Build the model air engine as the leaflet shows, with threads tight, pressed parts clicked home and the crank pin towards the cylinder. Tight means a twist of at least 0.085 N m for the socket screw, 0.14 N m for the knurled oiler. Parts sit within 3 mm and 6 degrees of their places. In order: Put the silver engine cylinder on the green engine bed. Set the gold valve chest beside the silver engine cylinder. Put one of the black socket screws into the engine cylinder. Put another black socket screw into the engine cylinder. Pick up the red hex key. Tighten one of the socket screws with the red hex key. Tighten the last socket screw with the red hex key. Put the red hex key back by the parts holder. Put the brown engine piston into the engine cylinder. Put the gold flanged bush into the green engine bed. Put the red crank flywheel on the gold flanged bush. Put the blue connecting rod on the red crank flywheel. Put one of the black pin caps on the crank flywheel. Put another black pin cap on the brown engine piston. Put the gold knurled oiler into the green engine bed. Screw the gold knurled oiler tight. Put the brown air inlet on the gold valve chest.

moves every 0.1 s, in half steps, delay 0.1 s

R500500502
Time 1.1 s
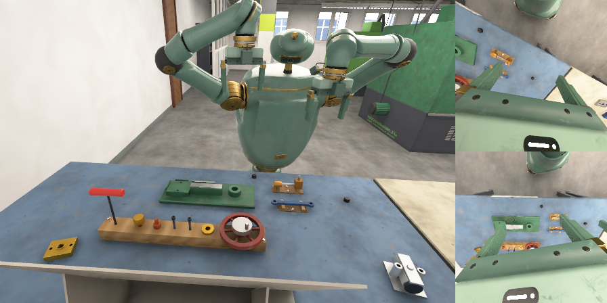C528 R512544435500600500599500517110e450522452 L581564426500600500598500517110e646513456

R500494502 L500494502
R499480504e500480510 L499480504e498480509
R499464506498500500500e499460516 L499462506498500500500e495462515
R499450506e500444522 L499450506e493452518
R499446504e502438528 L499446504e491450518
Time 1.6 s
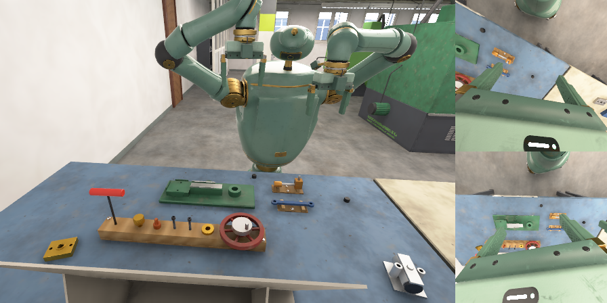C528 R511538436500600499599500517110e450518454 L581558426500600500598500517110e646509458

R500450500e502438528 L500450500e491452516
R500454500e502440528 L500454500e492456512
R500456500e502440528 L500456500e494460509
R500456500e503440526 L502456500e494458511
R502456500e503442524 L502458500e492454512
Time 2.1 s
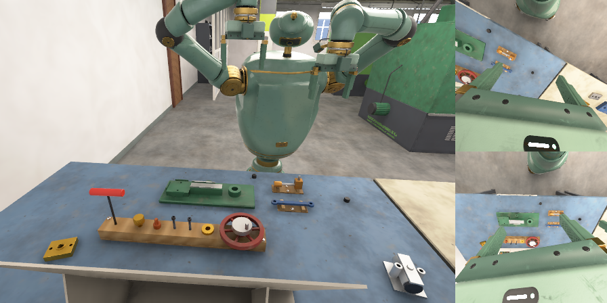C528 R511526436500600499599500517110e451502461 L580545427500600500598500517110e644497462

R502458500e504438528 L500460500e492456512
R500466498e505436534 L500468498e495462505
R500480498e501450524 L502480498500500500500e496474501
R502494498500500500500e500478510
hold
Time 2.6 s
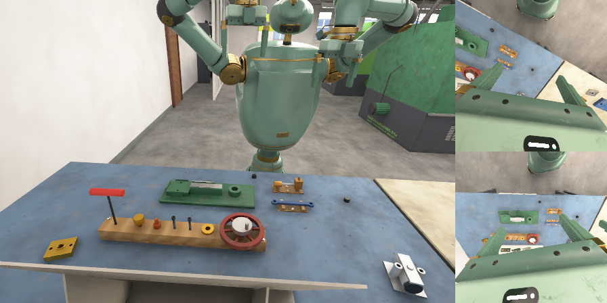C528 R512518436500600499599500517110e452486468 L581537426500600500598500517110e642487464

hold
R500496502 L500496500500500500500
hold
B501499499
B503496496
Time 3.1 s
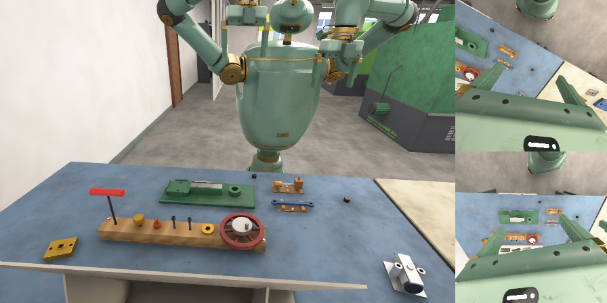C528 R512518435500600500599500517110e452486468 L581538426500600500598500517110e642487464

B506492490
B510487485
B514481480
B518477475
B520474470
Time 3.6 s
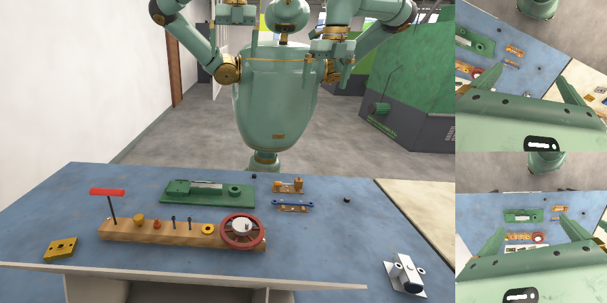C528 R502518432499600500599501512110e445486468 L570538419500600500599500512110e635487455

B522470467
B525467464
B526465462
B527464460
B527463460
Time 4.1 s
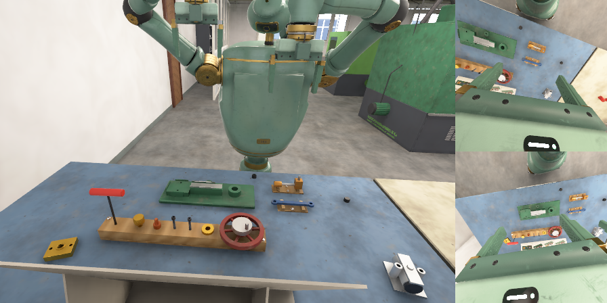C528 R475518425499600500600501499110e424486469 L541538403500600500600500499110e611487432

B527464460
B526465461
B525466462
B524468465
B522471469
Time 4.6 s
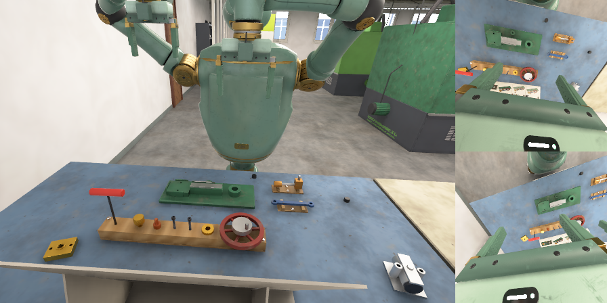C528 R444518422500600500599500485110e400486472 L507538391500600500599500485110e580487410

B519475473
B516479477
R504498502500500500500 B512484482
B509489487
B505494492
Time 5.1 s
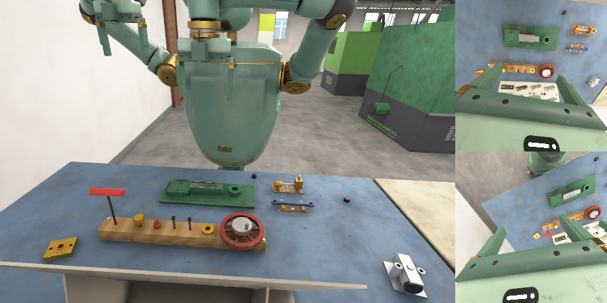C528 R426518422500600500597500476110e385486477 L485538386500600500597500477110e558487397

R504498502
hold
hold
hold
hold
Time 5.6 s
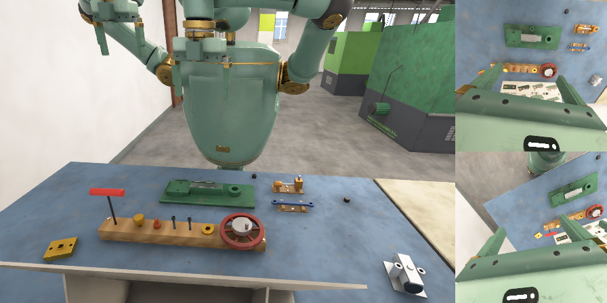C528 R424518423500600500597500475110e383486478 L484538386500600500597500476110e555487396

L523512491500492500500
L551526478500482500500
L576538466500474500500
L589544459500468500497
L591548455500466500500
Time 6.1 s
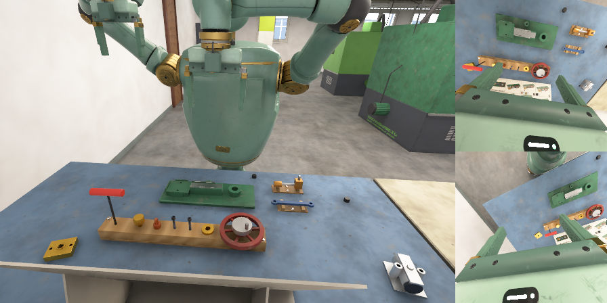C528 R424518423500600500597500475110e383486478 L495544381500600500599500490110e564489394

L588548452500466500500
L586550451500466500500
L586550451500466500497
L587550453499466498507
L588552455499466498500
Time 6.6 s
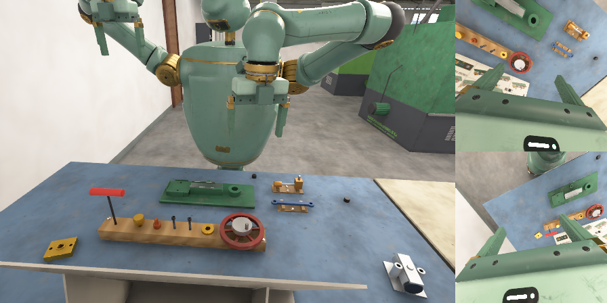C528 R424518423500600500597500475110e383486478 L518557368499600500598501521104e585497393

L588550455499466498500
L588546455500466500500
L586548456500466500500
L585552457499466498497
L586552456499466498507
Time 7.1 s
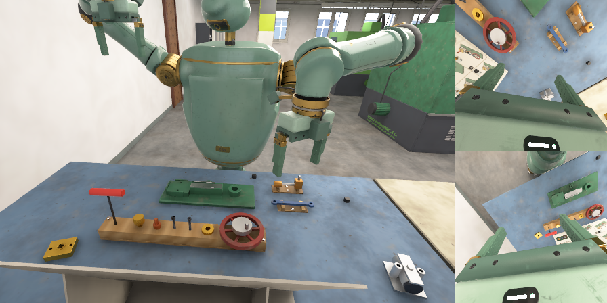C528 R424518423500600500597500475110e383486478 L541571355499600500586501551103e600506396

L589552456500466500500
L591550455500466500500
L588552452499466498497
L585552450499466498507e520542503
L585552450499466498500e513544498
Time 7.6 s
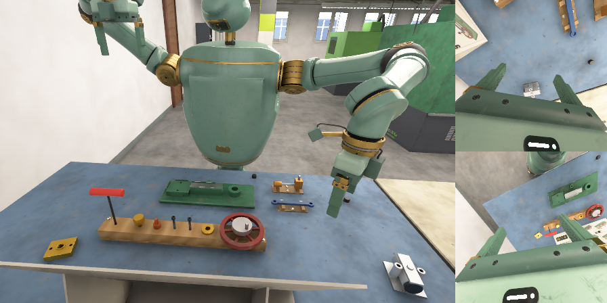C528 R424518423500600500597500475110e383486478 L565585343499600500566500575098e609516399

L587554453499466498500
L587554453497466500500
L586548456497466500500
L583542461497468500497
L566534468497474500500
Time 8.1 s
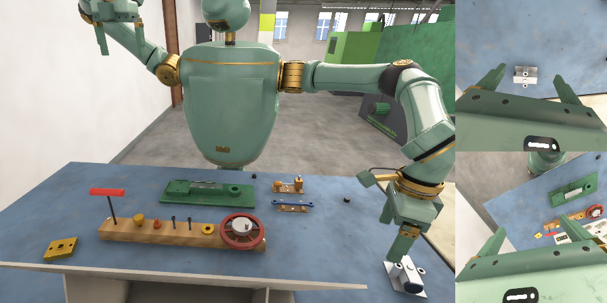C528 R424518423500600500597500475110e383486478 L588599331500600500540500592098e611526398

L545524478497482500500
L524512485500490500500
L510504493500496500500
hold
hold
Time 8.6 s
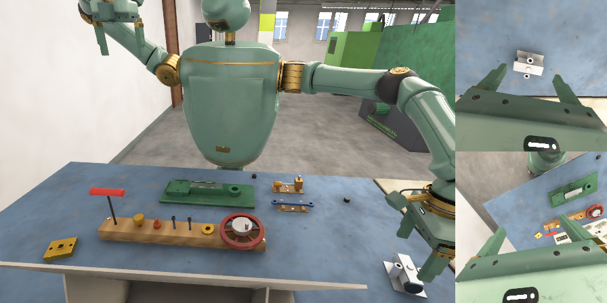C528 R424518423500600500597500475110e383486478 L597604327500600500528500596095e609530396

hold
L500500500
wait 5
L498498501
hold
hold
hold
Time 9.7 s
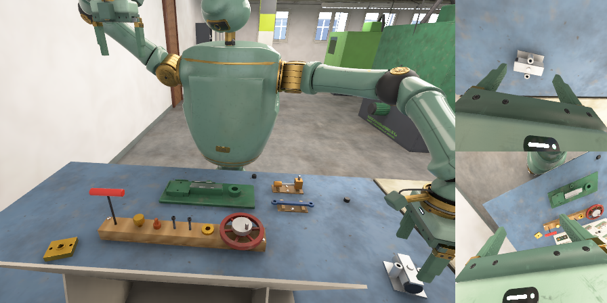C528 R424518423500600500597500475110e383486478 L596604327500600500528500596095e609530396

L502510496
L504526492
L505540494
L504546495
L503540498
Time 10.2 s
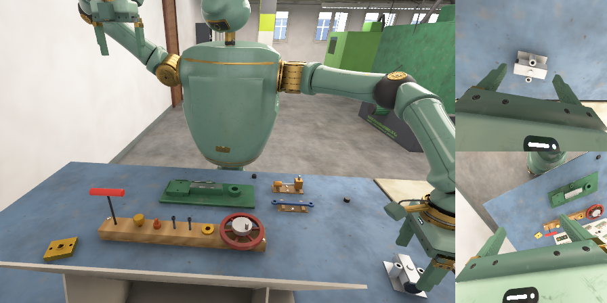C528 R424518423500600500597500475110e383486478 L597610325500600500528500596095e607533394

L503530500
hold
L501504502
hold
L500500500500500500485
hold
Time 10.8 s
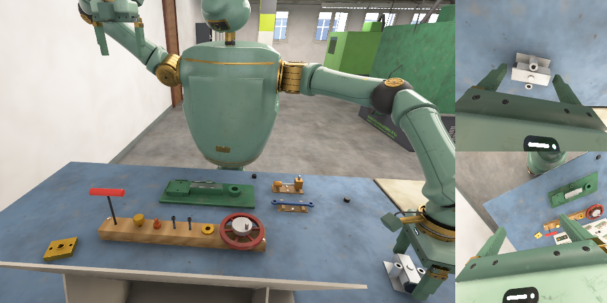C528 R424518423500600500597500475110e383486478 L598616325500600500528500596095e606536393

hold
hold
L500500503500500500480
hold
hold
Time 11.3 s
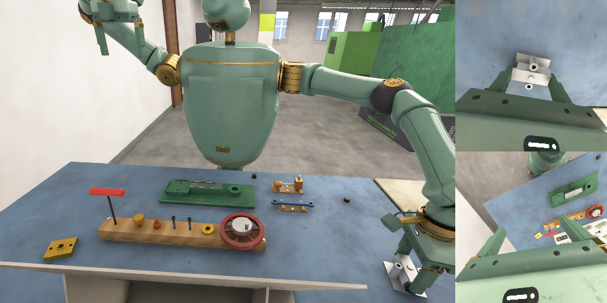C528 R424518423500600500597500475110e383486478 L598616325500600500528500596069e606537393

L500500500
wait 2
R498498501500526500500e490512490 L495480506
R496498501500556500500e484524482 L484462512500504500500
R490498503500582500500 L462456522500512500500
R486498505500598500500 L437462532500518500500e515466514
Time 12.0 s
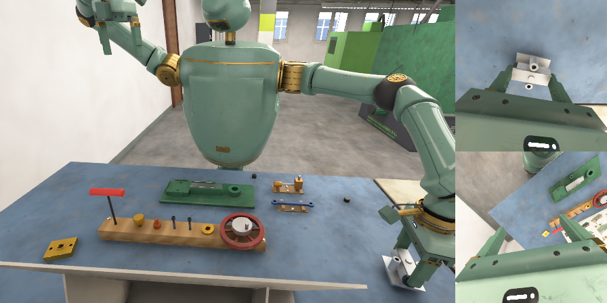C528 R424518423500600500587500451110e382488475 L595611327500600500530500595070e607534394

R487496506500604500500 L418466544500522500500
R487498506500606500500 L409472552500526500500
R487498506499606498500 L405478553501528502500
R486496505499608498500 L402478552501526502500
R488496504500608500500 L401478551501526502500
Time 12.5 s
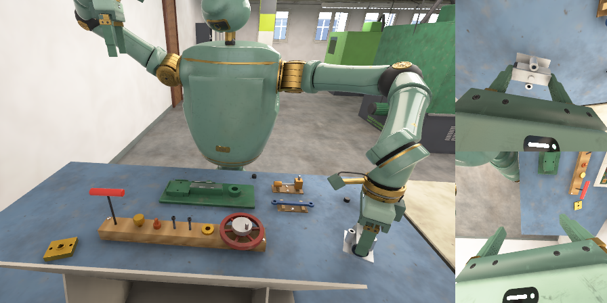C528 R420517424500600500509500400110e380490476 L573604339500600499550501586070e610527397

R488498504501606502500 L403480550500528500500
R488500504500606500500 L403480550500528500500
R486500505500606500500 L401480551501528502500e461478476
R485500506500606500500 L401478551501526502500
R486500505500606500500 L403478550500526500500
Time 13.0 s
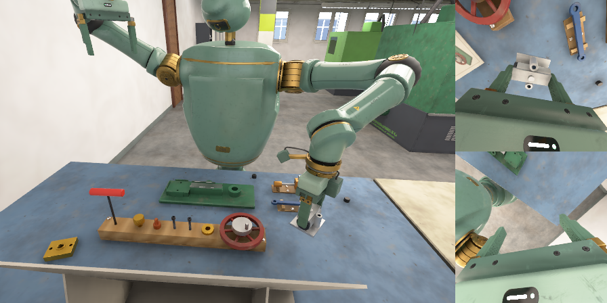C528 R417517425500600500422501438110e378493477 L548599352500600500570500571070e604523393

R488500504498606501500 L407482549500528500500
R488498504500606500500 L410486549501528502500
R489498505500606500500 L410488549501526502500
R487498506500608500500 L410488549500526500500
R487500506500608500500 L407496549500528500500
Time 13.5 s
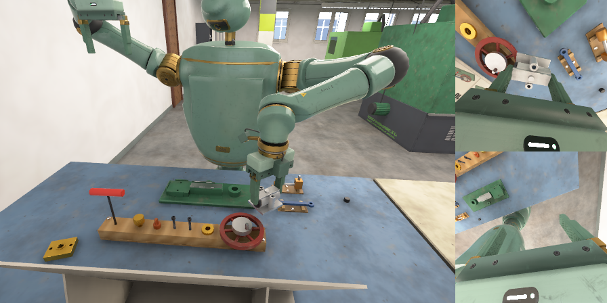C528 R414517426500600499405500530110e376496477 L523596364500600500585500552070e590518387

R487502506500606500500 L404502548501528502500
R488502504500606500500 L407506549501526502500
R490500503500606500500 L408506550500526500500
R491500504500606500500e499500508 L408506553500528500500
R489500505500606500500e500498510 L405504553500528500500
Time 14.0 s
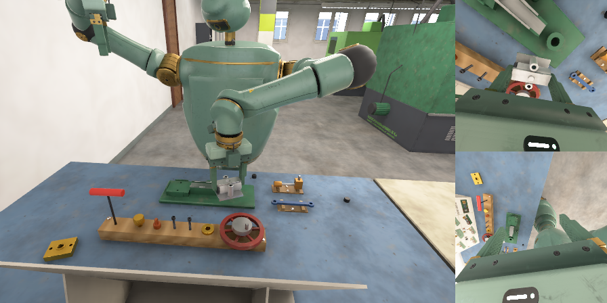C528 R411517426500600499473501596110e374499477 L498597378501600500596499529070e569517381

R489500505500606500500e500498510 L404502551500526503500
R491502504502606499500e499502506 L403502550500526503500
R492502503502606499500e497504507 L404502548500526500500
R491502504500606500500e496506505 L410506549500526500500
R488500504500606500500e496504508 L421512544500524503500
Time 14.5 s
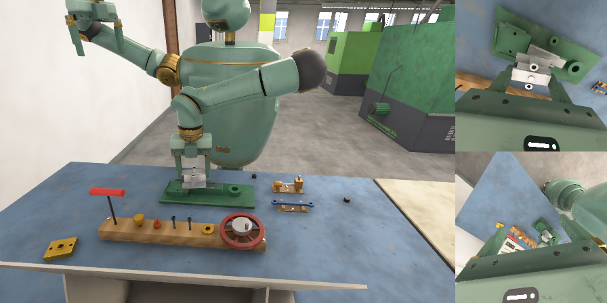C528 R408518427500600500565500576110e374499479 L473598391501600500600499505070e543520382

R488500504500602500500e496506508 L437518535500520503500
R491500504500584500500e499502508 L462526522
R492502503500562500500e499502508 L483530510500504500500
R497500502500534500500 L496524501
L500512500
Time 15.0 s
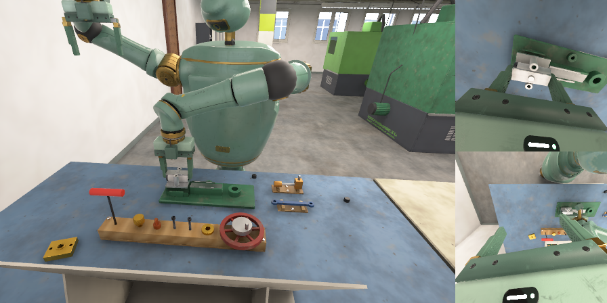C528 R404518428500600500599500511110e373500481 L461605398501600500600499493070e529526386

hold
hold
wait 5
R502498503
hold
hold
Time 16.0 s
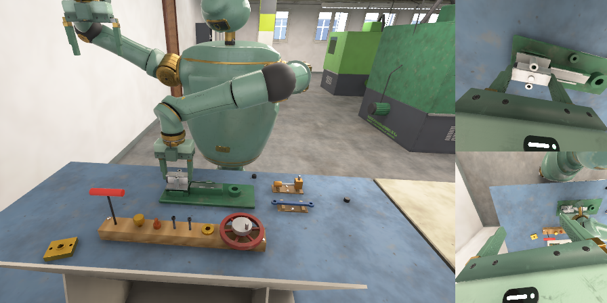C528 R405518428500600500600500510110e373500481 L461606398500600500600500493070e528527386

hold
L501500502
L503500500500502500500
L504502499
L503504500
L501508502
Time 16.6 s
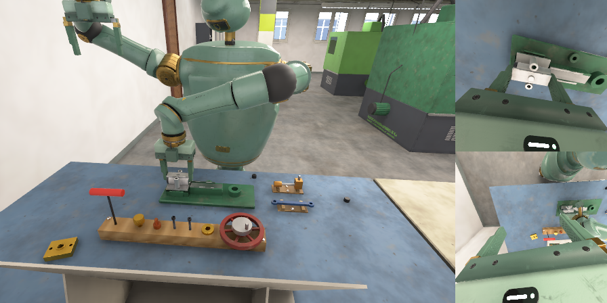C528 R405518428500600500600500510110e373500482 L462607398500600500600500492070e529528386

L498508501
L500498500500500500500
hold
hold
hold
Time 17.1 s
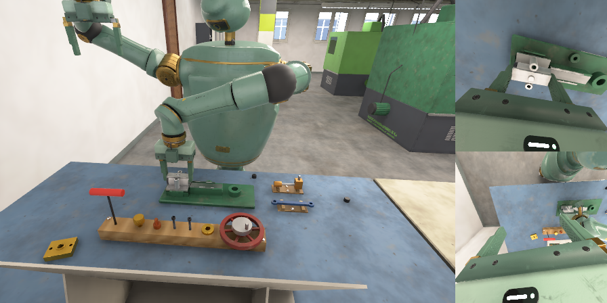C528 R405518428500600500600500510110e373500482 L461607397500600500600500492070e529528386

hold
hold
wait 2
L501500502
hold
L501502502
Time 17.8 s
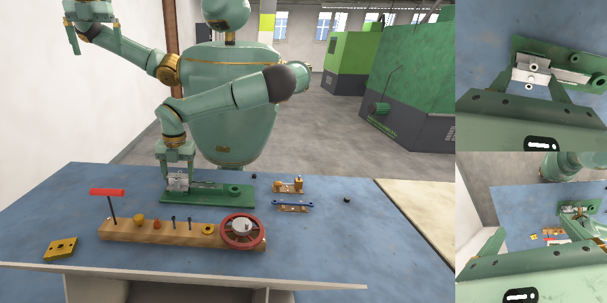C528 R405518428500600500600500510110e373500482 L461607398500600500600500492070e529528386

hold
L502502503
hold
L502500503
hold
hold
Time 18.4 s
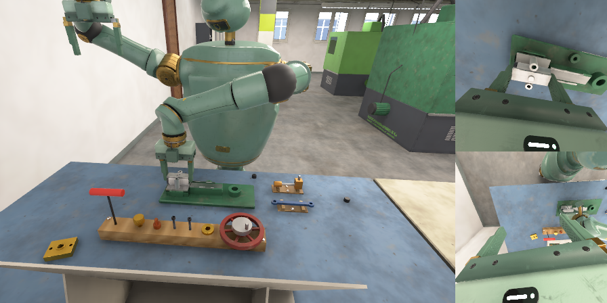C528 R405518428500600500600500510110e373500482 L462607398500600499600500492070e529528386

L500500500
L500500500
hold
hold
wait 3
L500502500
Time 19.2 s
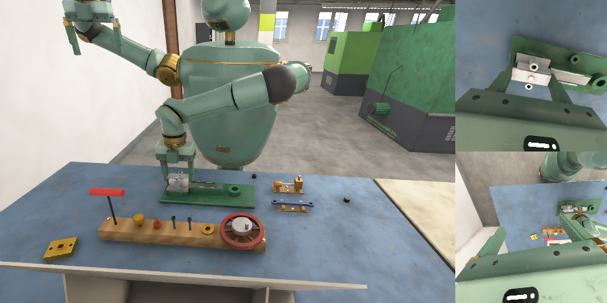C528 R405518428500600500600500510110e373500482 L462608398500600500600500492070e529528386

L500506500
hold
hold
L498502501
L496500501
hold
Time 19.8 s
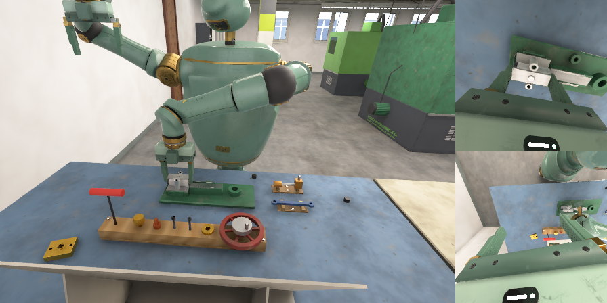C528 R405518428500600500600500510110e373500482 L462608398500600500600500492070e528529386

L498500501500500500520
hold
hold
hold
L501496502
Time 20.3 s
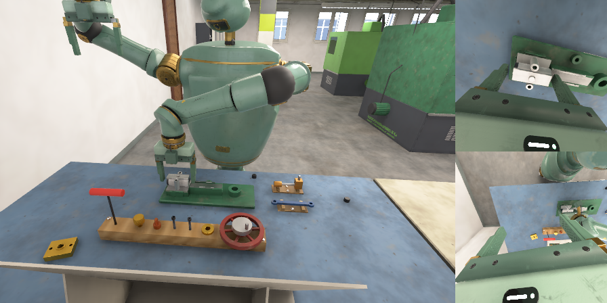C528 R405518428500600500600500510110e373500482 L461608398500600500600500492090e528529386

L500478503
L497454502
L497430500
L498414501
L500406500
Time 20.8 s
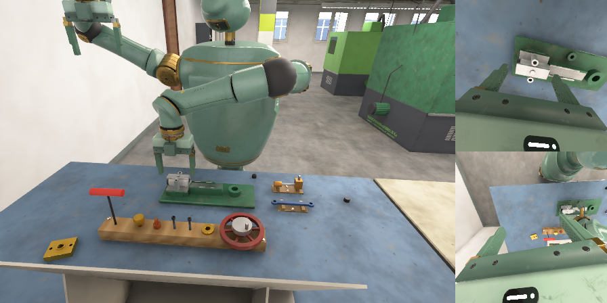C528 R405518428500600500600500510110e373500482 L460600398500600500600500492090e529523386

L501408502
L503426500
L503446500
L503472500
L500490500
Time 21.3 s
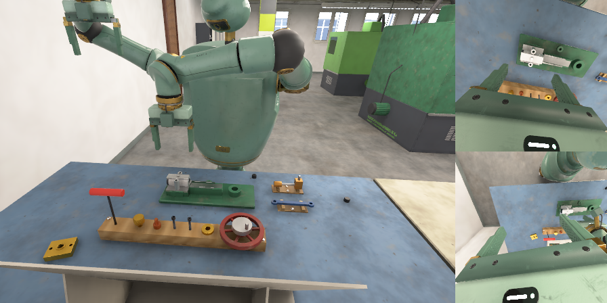C528 R405518428500600500600500510110e373500482 L461579398500600500600500492090e531510389

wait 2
L501500502
hold
L503500500
L503500500
hold
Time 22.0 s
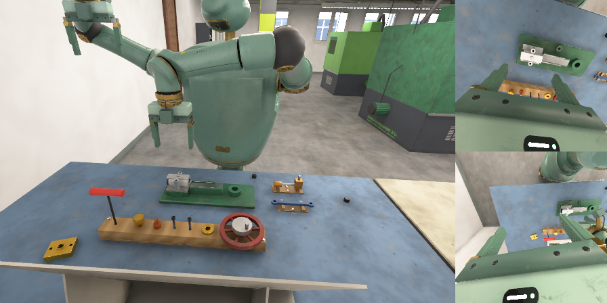C528 R405518428500600500600500510110e373500482 L461578398500600500600500492090e531509389

L501500502
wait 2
B500498505
B500491520
B500482537
B501476549
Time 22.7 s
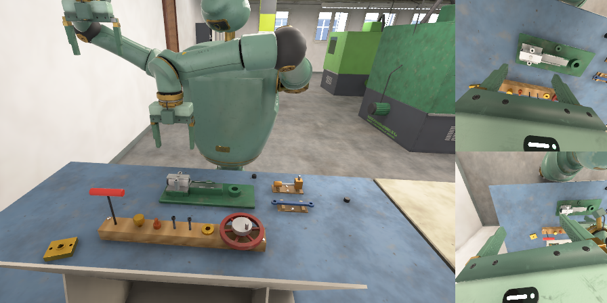C528 R405518426500600500599500512110e372500479 L462578397500600500600500495090e532509390

B501475551
B500480543
B500488525
hold
hold
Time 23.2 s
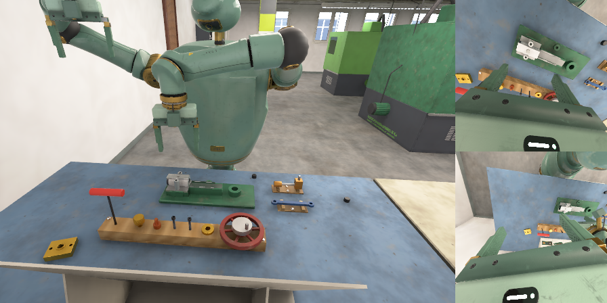C528 R404518413500600500596500527110e364500461 L465578394500600500600500509090e536509397

hold
R499502498500498500500
R500522487500490500500
R500544471500480500494
R499568452500468500500
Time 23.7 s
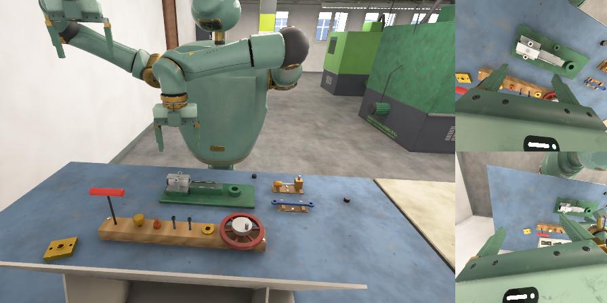C528 R404520412500600500595500530110e364501460 L465578394500600500600500510090e536509397

R498582439500460500496
R497588433500458500500
R497590433499458498496
R499586432497458499500
R501582431497458499497
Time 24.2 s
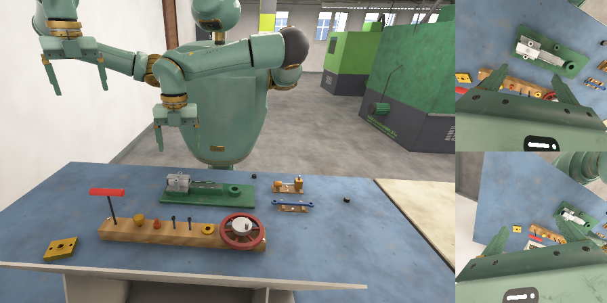C528 R404541397500600501580499560096e363511450 L465578394500600500600500510090e536509397

R496580431498456501500
R493582435498456501496
R492584437497458499500
R495586438497458499496
R497584437498458501500
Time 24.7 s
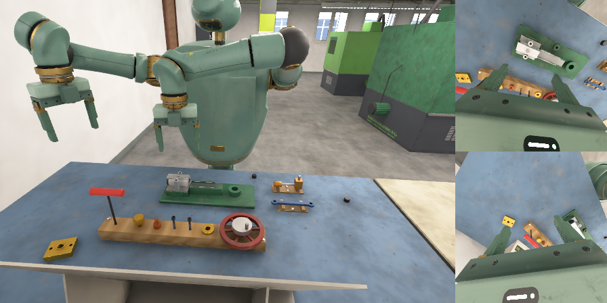C528 R403563379500600501551499586089e366518440 L465578394500600500600500510090e536509397

R499582436498458501496e525522455
R498582435497456499500
R495582434496456500497
R496586436498458501500
R496586436498458501496
